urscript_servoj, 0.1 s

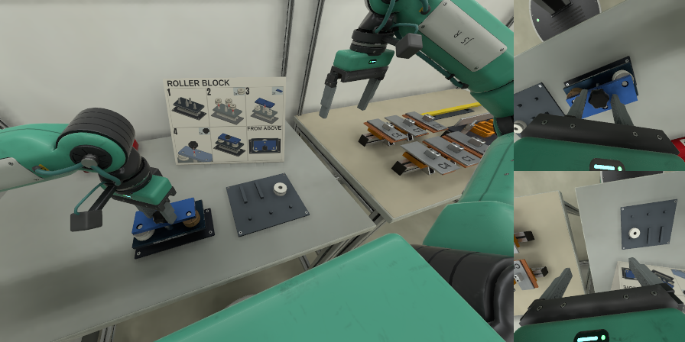R joints 120 70 -85 114 -66 115 -131, 436 -380 265, 0 0 -100, 0 100 0, 110. L joints 100 37 -84 130 -77 94 -122, 396 106 110, 0 0 -100, 58 82 0, 46. Torso joints 531. Base. Camera 130 -30 463, 65 -25 -72, -36 -93 0
servoj([2.0891, 1.2236, -1.4832, 1.9840, -1.1484, 2.0101, -2.2777]) # right
rq_move(0) # right
servoj([1.7378, 0.6484, -1.4641, 2.2662, -1.3393, 1.6435, -2.1231]) # left
rq_move(149) # left
set_torso([0.531])
set_base([0.000, 0.000, 0.0000])

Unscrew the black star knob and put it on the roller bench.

servoj([1.7242, 0.6458, -1.4528, 2.2651, -1.3446, 1.6533, -2.2952]) # left
set_base([0.000, 0.000, 0.0002])
